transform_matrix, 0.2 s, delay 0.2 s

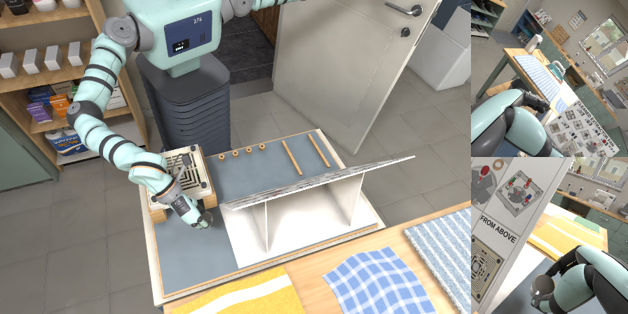R 687 -300 950, 7 42 -90, 99 -16 1, 15, tips 12 19 105, 14 58 106, 5 37 56. L 468 415 1278, 31 -95 -10, -86 -32 40, 81, tips 13 10 103, 18 -89 104, 3 -89 105. Base. Camera 984 -410 1630, -49 34 -80, 58 82 -1
right matrix: 0.142 0.987 0.073 0.687 0.894 -0.159 0.419 -0.300 0.425 0.005 -0.905 0.950; gripper: 0.015; thumb: 0.012 0.019 0.105; index: 0.014 0.058 0.106; middle: 0.005 0.037 0.056
left matrix: 0.409 -0.859 0.309 0.468 0.039 -0.322 -0.946 0.415 0.912 0.399 -0.098 1.278; gripper: 0.081; thumb: 0.013 0.010 0.103; index: 0.018 -0.089 0.104; middle: 0.003 -0.089 0.105
base: 0.000 0.000 0.000

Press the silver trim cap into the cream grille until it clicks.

right matrix: 0.205 0.974 0.099 0.620 0.882 -0.228 0.413 -0.303 0.424 0.002 -0.906 1.012; gripper: 0.000; thumb: 0.014 0.037 0.100; index: 0.016 0.040 0.100; middle: 0.005 0.038 0.052
left matrix: 0.408 -0.859 0.310 0.467 0.038 -0.323 -0.946 0.415 0.912 0.398 -0.099 1.278
